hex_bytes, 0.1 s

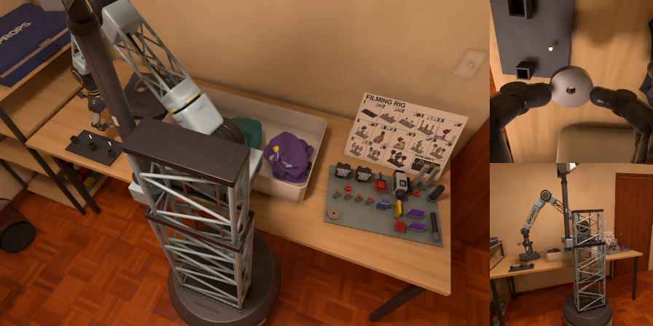R -613 1042 1036, 0 100 0, 34 0 94, 41, tips 0 -34 158, 30 94 176, 0 30 160, -30 95 177. Base. Camera 1181, 0 79 61, 100 0 0

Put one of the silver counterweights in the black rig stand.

7F47A08738017FE813D43800800800800800800800800800800800800800800800
